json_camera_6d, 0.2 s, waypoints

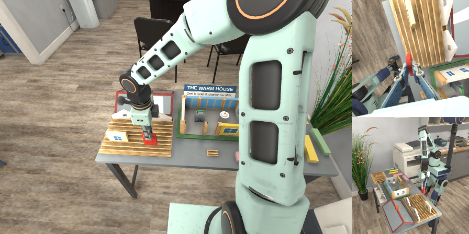R -110 69 682, 0 62 78, 7 -78 62, 13. Base. Camera 729, 0 -63 -78
{"arm": {"position": [-0.110, 0.069, 0.682], "rotation": [-0.998, -0.053, 0.042, 0.068, -0.780, 0.622], "gripper": 0.013}, "base": [0.000, 0.000, 0.000]}

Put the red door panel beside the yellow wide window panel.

{"arm": {"position": [-0.100, 0.041, 0.653], "rotation": [-0.998, -0.052, 0.042, 0.067, -0.775, 0.628], "gripper": 0.000}, "base": [0.000, 0.000, 0.000]}
